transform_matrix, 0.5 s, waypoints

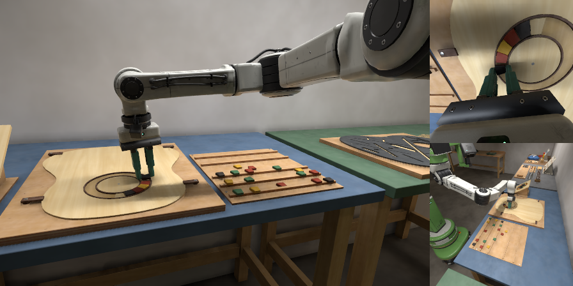R 831 191 29, 0 -11 -99, 2 99 -11, 22. Base. Camera 167 315 295, 87 -42 -27, -43 -90 4
matrix: -1.000 0.016 -0.002 0.831 0.016 0.994 -0.107 0.191 0.000 -0.107 -0.994 0.029; gripper: 0.022
base: 0.000 0.000 0.000

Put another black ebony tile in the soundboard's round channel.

matrix: -0.999 0.053 -0.006 0.830 0.053 0.995 -0.087 0.192 0.001 -0.087 -0.996 0.023; gripper: 0.013
